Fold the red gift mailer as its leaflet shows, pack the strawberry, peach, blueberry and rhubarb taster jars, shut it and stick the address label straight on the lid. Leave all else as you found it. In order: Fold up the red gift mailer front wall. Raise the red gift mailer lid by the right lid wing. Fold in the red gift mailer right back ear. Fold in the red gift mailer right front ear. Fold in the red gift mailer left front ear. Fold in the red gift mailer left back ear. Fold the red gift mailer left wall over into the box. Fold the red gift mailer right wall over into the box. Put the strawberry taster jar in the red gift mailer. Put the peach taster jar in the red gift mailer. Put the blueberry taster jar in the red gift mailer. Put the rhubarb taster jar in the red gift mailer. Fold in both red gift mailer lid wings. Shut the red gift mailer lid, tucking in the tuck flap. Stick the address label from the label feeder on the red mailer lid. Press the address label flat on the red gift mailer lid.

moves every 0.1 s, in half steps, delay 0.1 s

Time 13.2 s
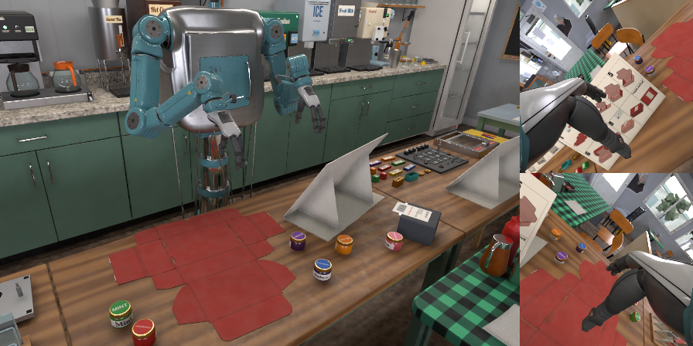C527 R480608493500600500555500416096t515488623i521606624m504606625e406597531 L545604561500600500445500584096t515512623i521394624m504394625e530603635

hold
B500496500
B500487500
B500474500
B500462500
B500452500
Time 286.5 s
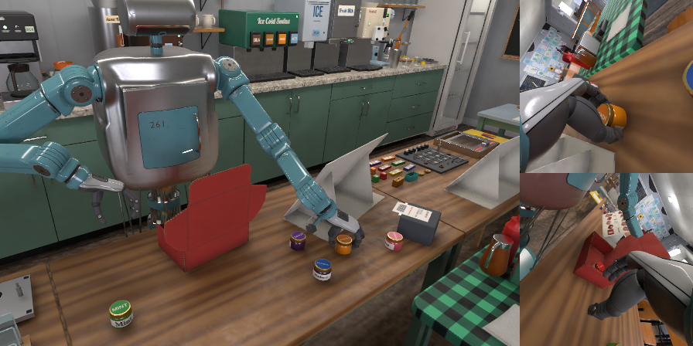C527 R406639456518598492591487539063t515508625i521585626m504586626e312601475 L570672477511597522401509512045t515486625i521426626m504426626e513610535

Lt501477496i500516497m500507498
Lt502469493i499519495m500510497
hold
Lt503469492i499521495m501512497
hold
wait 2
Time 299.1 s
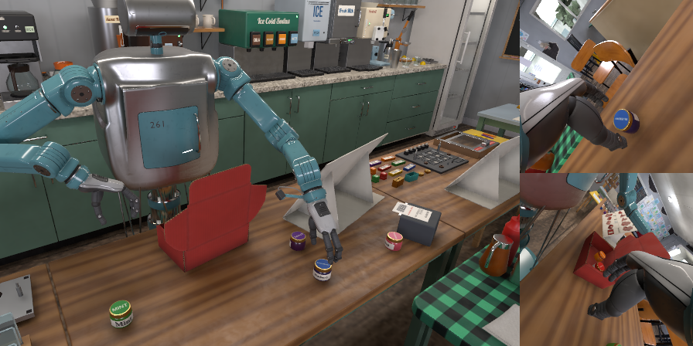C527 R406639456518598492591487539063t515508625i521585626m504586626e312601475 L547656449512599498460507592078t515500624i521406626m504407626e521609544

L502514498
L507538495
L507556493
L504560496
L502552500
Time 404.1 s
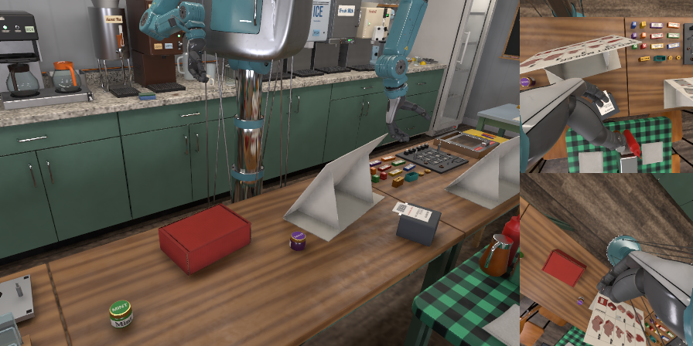C527 R453562547546550427473587542000t514547622i521550625m505548624e396529625 L623588519585551490546416471073t515497624i522409626m504409625e605477536

hold
hold
L499520492500502500500t500498500i500501500m500502500
L494538483t500497500i500502500m500503500
L492548479500502500500t500495500i499501500m500501500
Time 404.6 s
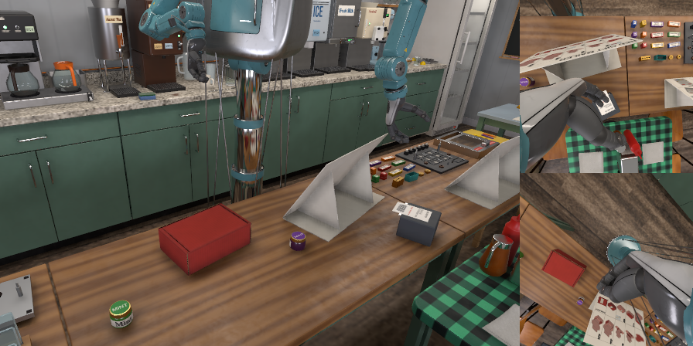C527 R453562547546550427473587542000t514547622i521550625m505548624e396529625 L623591518585551489546416470071t515496624i522410626m504410625e604478536

L498546482500504500500t500491500i499504500m500502500
L499530490t500499500i500502500
hold
hold
hold
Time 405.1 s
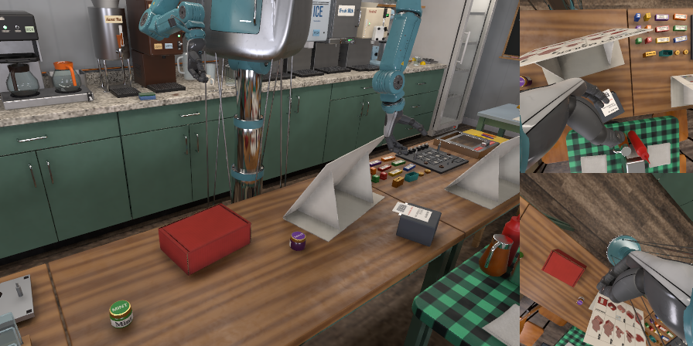C527 R453562547546550427473587542000t514547622i521550625m505548624e396529625 L623598515585551488546416470065t515492624i521413626m504412625e601488535

hold
R500502500 L500504498
R500512500e498510498 L498512498e500514502
R500524500e496522498 L498524498e502526504
R500536500e496536498 L498536500e504538504
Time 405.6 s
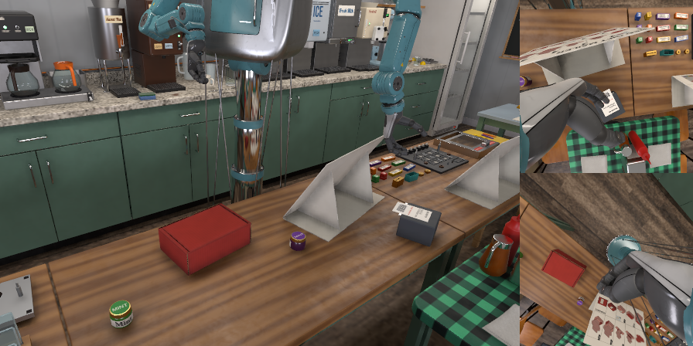C527 R453564547546550427473587542000t514547622i521550625m505548624e396530625 L622600514585551488546416470065t515493624i521413626m504412625e601489535

R500544500e498542498 L500544500e502546504
R500554500e498544502 L500554500e498556504
R500552500e500542502 L500554500e498554504
R500548500e500542500 L500548500e500548502
R500544500e498542498 L500542500e502542502
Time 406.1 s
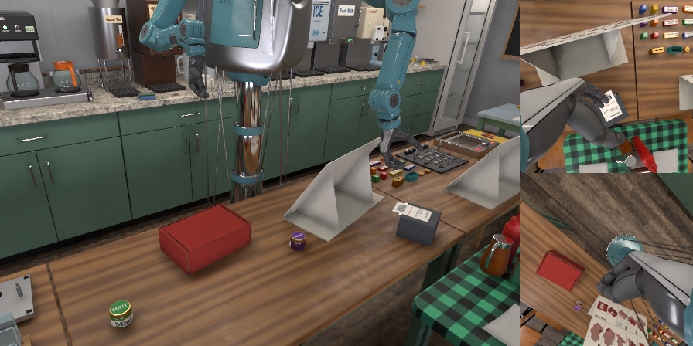C527 R453576547547550427473587542000t514547622i521550625m505548624e395540625 L622612514585551488546416470065t515493624i521413626m504412625e601501536

R500544500e498542498 L500542500e502542502
R500540500e498542498 L500540500e502540502
R500540500e500542498 L500542500e502542502
R500542500e500542500 L500542500e500542502
R500544500e500542500 L500544500e500544500
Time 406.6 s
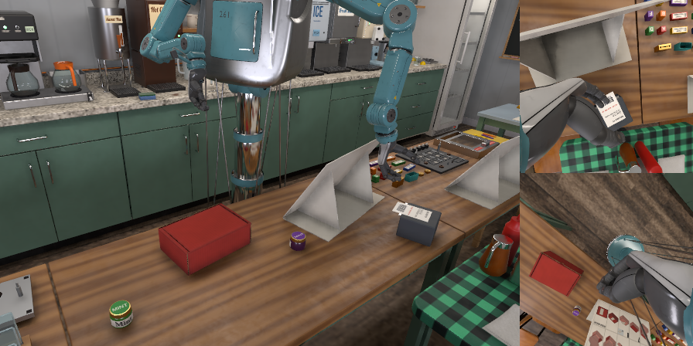C527 R453587547546550427473587542000t514547622i521550625m505548624e395551625 L622623514585551488546416470065t515493624i521413626m504412625e601513537

R500542500e498542498 L500542500e500542500
R500542500e498542498 L500544500e502544502
R500542500e498542498 L500542500e502542502
R500542500e498544500 L500542500e502542502
R500542500e498544498 L500542500e502542500
